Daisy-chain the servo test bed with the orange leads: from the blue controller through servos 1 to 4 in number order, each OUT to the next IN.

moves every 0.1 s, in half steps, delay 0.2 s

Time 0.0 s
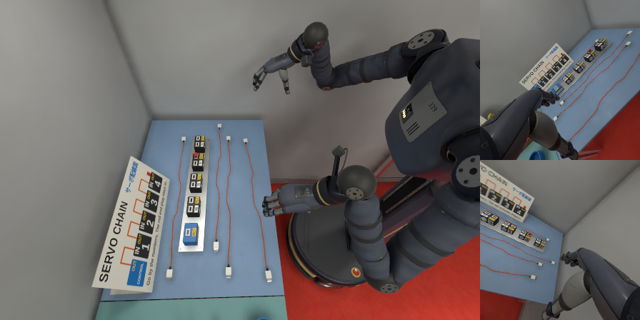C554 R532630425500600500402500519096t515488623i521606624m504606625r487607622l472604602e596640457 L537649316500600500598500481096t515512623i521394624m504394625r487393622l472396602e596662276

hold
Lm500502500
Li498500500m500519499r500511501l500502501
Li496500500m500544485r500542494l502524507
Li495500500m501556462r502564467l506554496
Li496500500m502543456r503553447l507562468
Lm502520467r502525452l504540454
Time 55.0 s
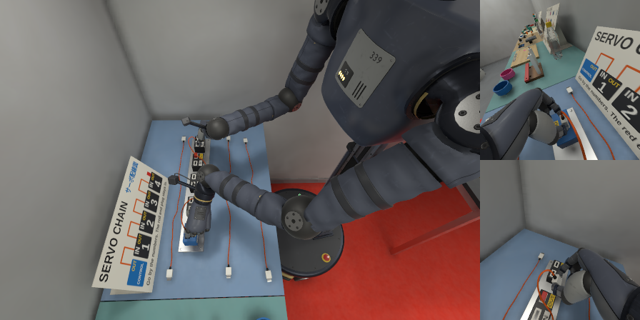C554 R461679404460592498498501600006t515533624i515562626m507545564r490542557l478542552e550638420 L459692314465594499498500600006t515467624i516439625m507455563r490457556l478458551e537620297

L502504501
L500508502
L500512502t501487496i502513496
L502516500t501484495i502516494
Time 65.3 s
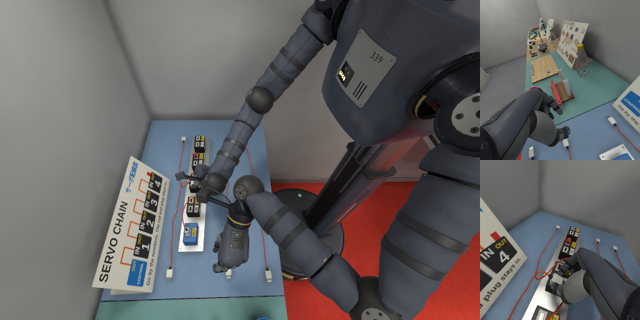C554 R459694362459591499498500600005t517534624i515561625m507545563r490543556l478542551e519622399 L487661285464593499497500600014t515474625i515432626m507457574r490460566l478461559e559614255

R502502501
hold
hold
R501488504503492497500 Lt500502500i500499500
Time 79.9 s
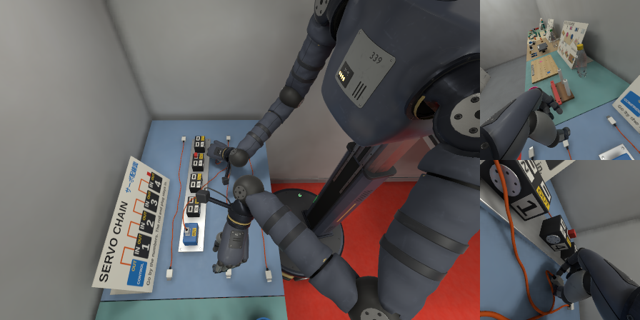C554 R479707406506584554406486532006t515533625i515562625m507544574r490540566l479539560e553638425 L487661285464593499497500600017t515476625i515431626m507457574r490460566l478461559e559614255

Rt501503499
Rt502513496i502487496m500500498r500500498l500500498
Rt503521492i504479492m500500497r500500497
Ri504479492l501500497
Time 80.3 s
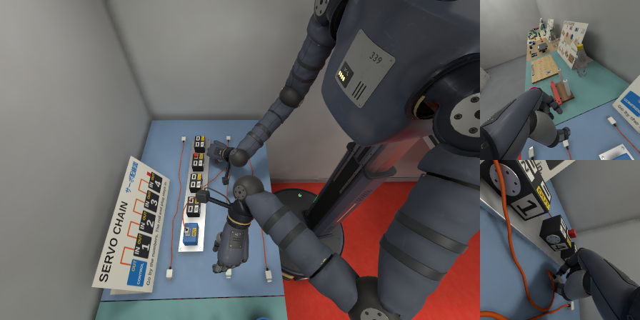C554 R479707406506584554406486532002t514535625i515560626m507544574r490540566l479539560e553638425 L487661285464593499497500600017t515476625i515431626m507457574r490460566l478461559e559614255

Rt501513496i502486496m500500497r500500497l501501497
Rt501511497i500488496m500500497r500500497
Rm500500497r500500497l501500498
Rt502513496m500500497r500500497l500500498
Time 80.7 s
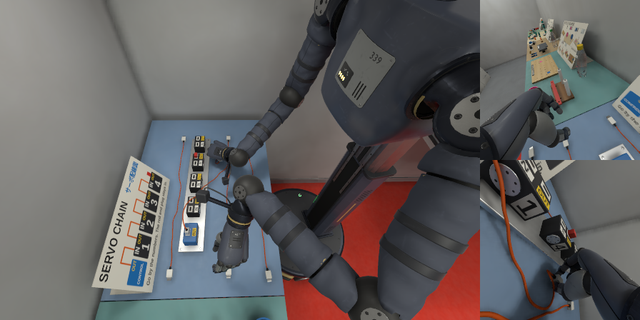C554 R479707406506584554406486532000t515536625i517559626m507544571r490540563l479540556e553638425 L487661285464593499497500600017t515476625i515431626m507457574r490460566l478461559e559614255

Ri502488496m500500497l500500498
Ri502487496m500500497r500501497l500500498
R500482500498500500500t502517494i503484494m500500497l500501498
R498454499494500501500m500500497r500501498l500501498
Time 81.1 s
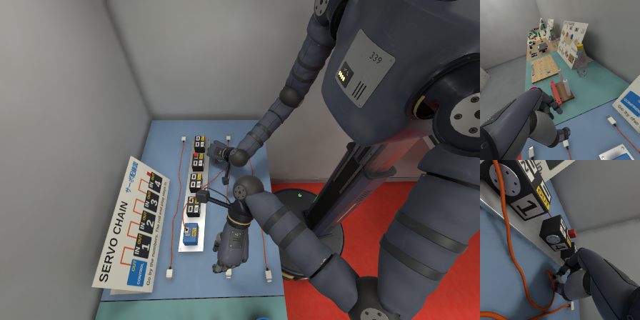C554 R479707406506584554406486532001t515536625i516559626m507544567r490540560l479540554e553638425 L487661285464593499497500600017t515476625i515431626m507457574r490460566l478461559e559614255

R497434495482498502500r499501498
R493426489472496504500t502518494i503483494m500501498l500501499e517494547
R491428486466494506500t502521492i503480492r499501499l500501499e515492546
R490438484464494506500t503524491i503477490r500502499e515492540
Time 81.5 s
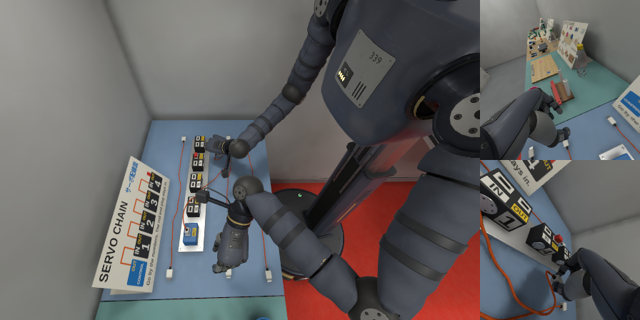C554 R478694404503590543406488532000t515536625i517558626m507544564r490541557l478541552e556637432 L487661285464593499497500600017t515476625i515431626m507457574r490460566l478461559e559614255

R489452480464494506500t503525490i503476489
R488464476464494506500t502516495i501484494m500500499
R487478472464494506500t503516495
R485490471464494506500i502484494
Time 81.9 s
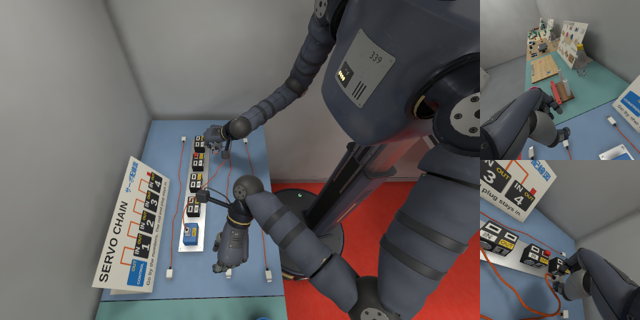C554 R476684399498598520405491530000t513537625i518558626m507545563r490543556l478542551e559636438 L487661285464593499497500600017t515476625i515431626m507457574r490460566l478461559e559614255

R485494469464494504500
R486496468464494504500t503520493i503482493m500500501
R486496468464496506500t503517494i502484494
R487496470463496507500t503518494i502483494
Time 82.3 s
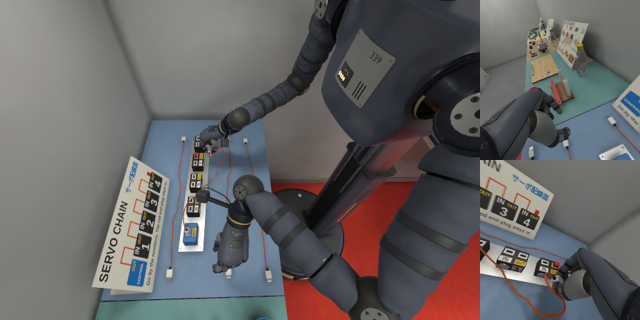C554 R473682391494600493404496527001t514536625i516558626m507545562r490543556l478542551e561635441 L487661285464593499497500600017t515476625i515431626m507457574r490460566l478461559e559614255

R485496471463494507500t503517494i503484494
R485498469464494506500t503519493i503482493e498494517
R485500469464494506500t503518494i503483494
R486498468464494506500t504521492i504480492
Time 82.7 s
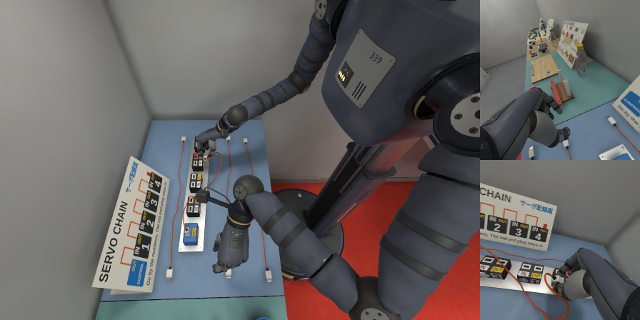C554 R469681382490592462403499524001t513536625i516558626m507545563r490543556l478542551e562634445 L487661285464593499497500600017t515476625i515431626m507457574r490460566l478461559e559614255

R486498468464494506500t504524490i504477490
R485498469464494506500t504521492i503479491
R483504469463494507500t504523491i500477490
R480510468463494507500t506525490i500474488
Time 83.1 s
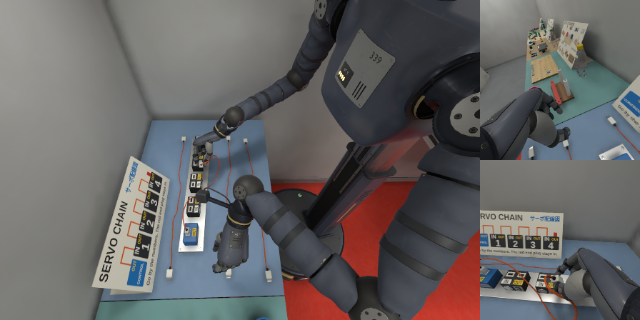C554 R466680375488580441402500520000t512537624i520558626m507545563r490543556l478542551e561634446 L487661285464593499497500600017t515476625i515431626m507457574r490460566l478461559e559614255

R477520471464494506500t507528488i500472486
R471532472464494506500t509531486i501470484
R472534478470496505500i503469484
R479526488480498503500
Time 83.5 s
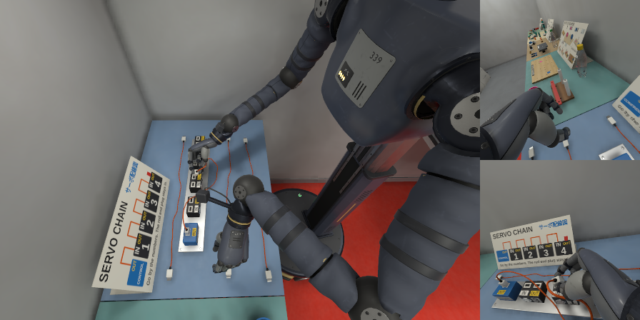C554 R461683367488560421401500515000t507538624i518557626m507545563r490543556l478542551e554632448 L487661285464593499497500600017t515476625i515431626m507457574r490460566l478461559e559614255

R489516496490498502500t512531486
Rt511527489i504474487m500500499
Rt510519494i502482493
Rt510515495i501485494
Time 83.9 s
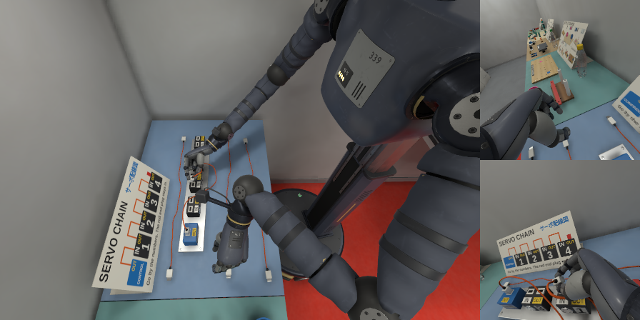C554 R457687365488549414401500513000t506538623i517556626m507545563r490543556l478542551e541629448 L486661285464593499497500600017t515476625i515431626m507457574r490460566l478461559e559614255

hold
hold
hold
hold
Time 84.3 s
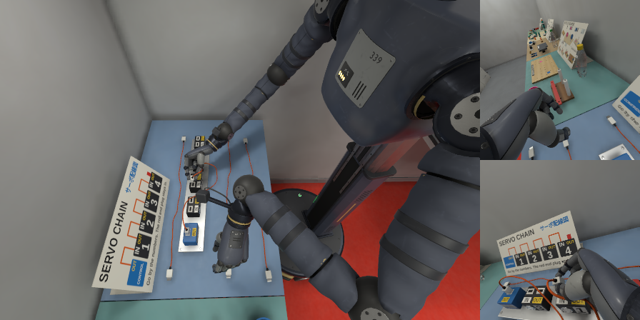C554 R457687364488549414401500513000t509536624i516557626m507545562r490543556l478542551e542629448 L486661285464593499497500600017t515476625i515431626m507457574r490460566l478461559e559614255

hold
hold
hold
hold
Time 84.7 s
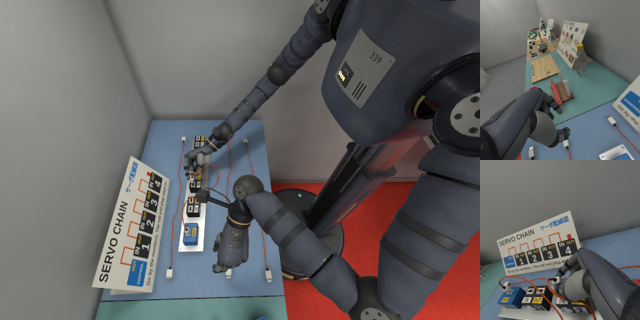C554 R457687364488549414401500513000t509536624i516557626m507545562r490543556l478542551e542629448 L487661285464593499497500600017t515476625i515431626m507457574r490460566l478461559e559614255

hold
hold
hold
hold
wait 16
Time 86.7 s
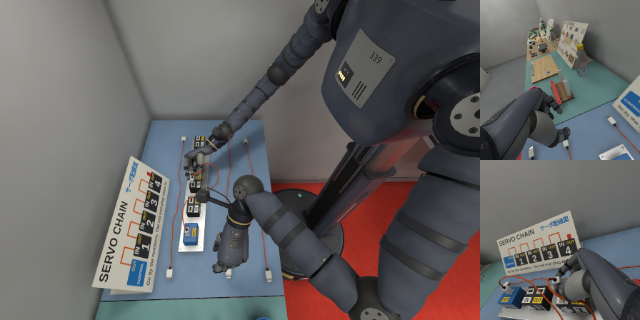C554 R457687364488549414401500513000t510536624i516557626m507545562r490543556l478542551e542629448 L487661285464593499497500600017t515476625i515431626m507457574r490460566l478461559e559614255

hold
hold
hold
hold
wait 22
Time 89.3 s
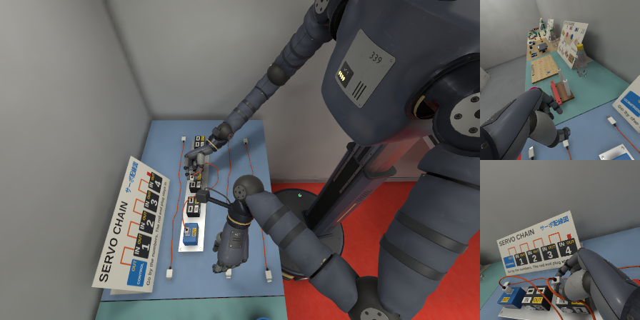C554 R457687364488549414401500513000t510536624i516557626m507545562r490543556l478542551e542629448 L487661285464593499497500600017t515476625i515431626m507457574r490460566l478461559e559614255

hold
hold
hold
hold
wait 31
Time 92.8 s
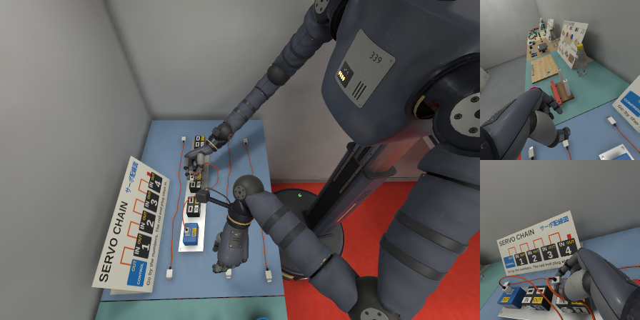C554 R457687364488549414401500513001t510536624i516557626m507545562r490543556l478542551e542629448 L487661285464593499497500600017t515476625i515431626m507457574r490460566l478461559e559614255

hold
hold
hold
hold
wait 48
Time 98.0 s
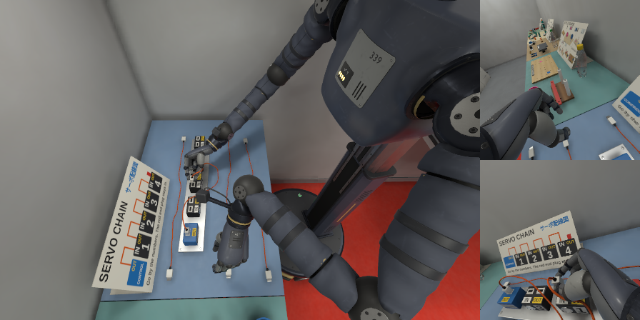C554 R457687364488549414401500513001t510536624i516557626m507545562r490543556l478542551e542629448 L487661285464593499497500600017t515476625i515431626m507457574r490460566l478461559e559614255

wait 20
R498502499497504486500t506517495i503485495
R496504499496506474500t506515496i502487496
R496506499497506470500t506514496i502489496m500500501
R498510499498506472500t505512497i501489496
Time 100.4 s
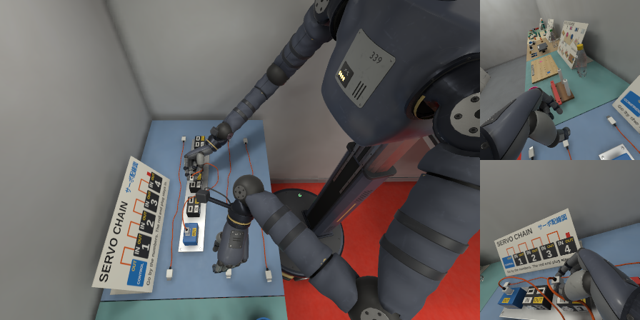C554 R457688364491548413402510516001t511536625i516558626m507545562r490543556l478542551e540628448 L487661285464593499497500600017t515476625i515431626m507457574r490460566l478461559e559614255

R498510499498504482500i501490497
R500512500t504511497
Ri502491497m500500501r500500501l500500501
Rr500499501
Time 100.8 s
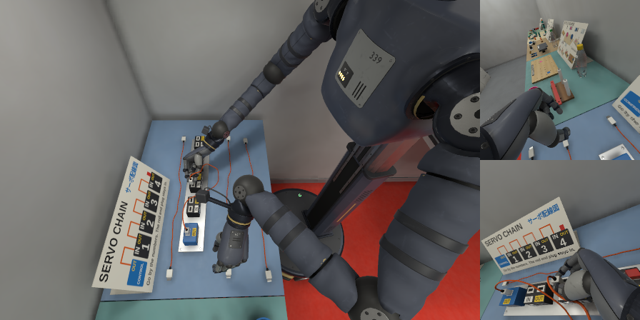C554 R457690364495548412405524518001t512536625i516558626m507545563r490543556l478542551e537627448 L487661285464593499497500600017t515476625i515431626m507457574r490460566l478461559e559614255

R500500500t503510497i501491497m500499502
Rr500499501l501499501
hold
Rr500500501
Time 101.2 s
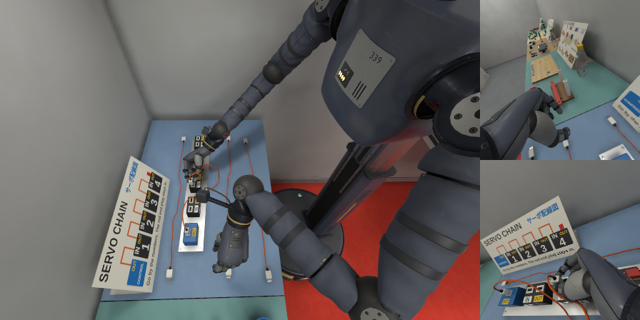C554 R456690364495548412405524518001t512535625i516558626m507544565r490542557l478542552e537627448 L487661285464593499497500600017t515476625i515431626m507457574r490460566l478461559e559614255

Rm500500501
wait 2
R500502500501494506500
R500502502503488514500
R501502504504486516500
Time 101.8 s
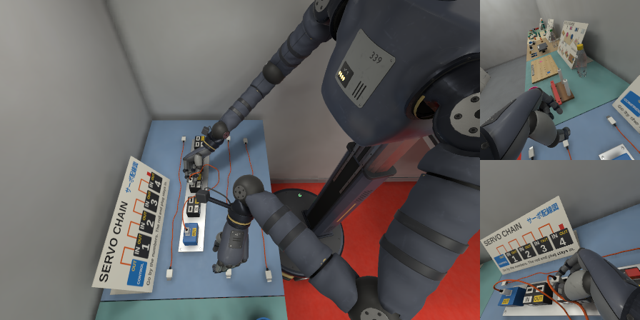C554 R457690364495548412404523518001t512535625i516558626m507544566r490542558l479541553e537627448 L487661285464593499497500600017t515476625i515431626m507457574r490460566l478461559e559614255

R502504501503486514500
R500502502502492508500
hold
hold
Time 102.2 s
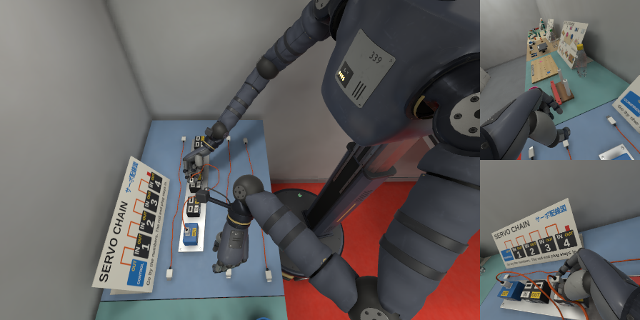C554 R457691364499550414401512508001t512535625i516558626m507544566r490542558l479541553e530623450 L486661285464593499497500600017t515476625i515431626m507457574r490460566l478461559e559614255

R500498500
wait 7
R500500498
hold
R501502498
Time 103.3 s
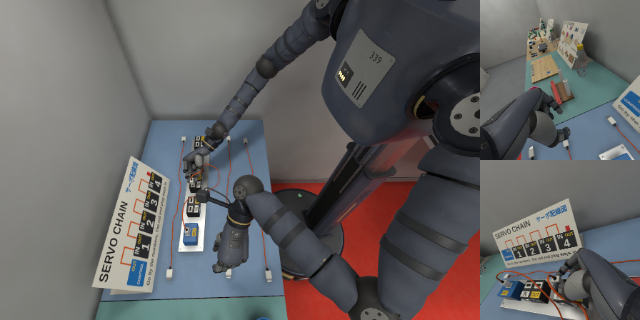C554 R457691364499550414401512508001t512535625i516558626m507544566r490542558l479541553e530623451 L487661285464593499497500600017t515476625i515431626m507457574r490460566l478461559e559614255

R501504498
R500506500
R500506500
hold
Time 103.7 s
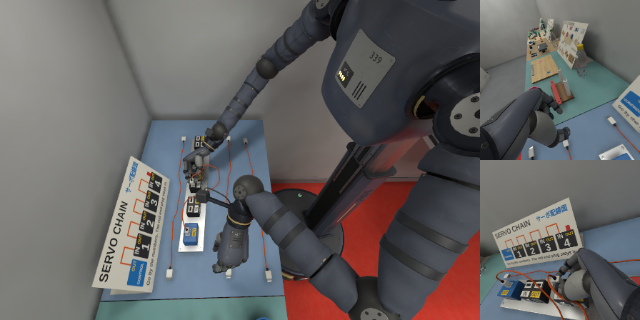C554 R457692364499550414401512508001t513535625i516558626m507544566r490542558l479541553e530623450 L487661285464593499497500600017t515476625i515431626m507457574r490460566l478461559e559614255

Rt503511497i502490497
Rt503513497i502489497m500500499
Rt503514496i502487496m500501498r500501499l500501499
Rt503516495i502485495r500501498
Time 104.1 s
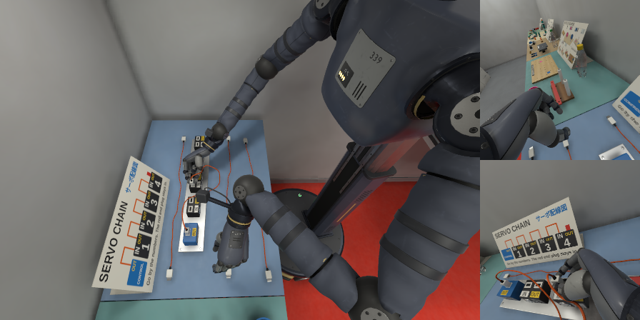C554 R457692364499550413401512508001t513535625i516558626m507544566r490542558l479541553e529623450 L487661285464593499497500600017t515476625i515431626m507457574r490460566l478461559e559614255

Rt502517494i502484494
Rm500500499l500500499
hold
hold
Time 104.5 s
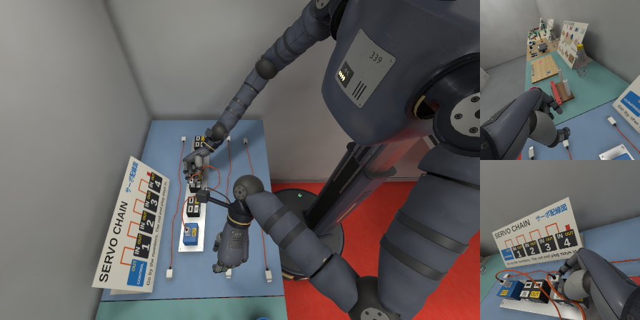C554 R457692364499550413401512508001t514536625i516558626m507545564r490543556l478542552e529623450 L487661285464593499497500600017t515476625i515431626m507457574r490460566l478461559e559614255

hold
R502504501t504522492i504479492
R502506501t504524491i504478491
R502508501
R500506500
